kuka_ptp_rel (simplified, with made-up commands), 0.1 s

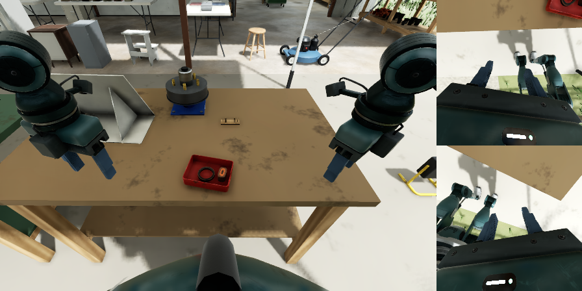R joints 105 64 -95 125 100 -93 25, 363 -246 1032, 0 0 -100, 58 -81 0, 52. L joints 108 65 -97 125 101 -93 45, 359 252 1035, 0 0 -100, -26 -97 0, 67. Torso joints 406. Base. Head 0 44. Camera 111 0 1338, 72 0 -70, 0 -100 0

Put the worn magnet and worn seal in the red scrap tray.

R: PTP_REL {A1 0.07, A2 0.38, A3 0.08, A4 0.27, A5 -0.08, A6 0.01, A7 0.04}
L: PTP_REL {A1 0.03, A2 -0.02, A3 0.02, A4 0.06, A5 0.02, A6 -0.02, A7 0.08}
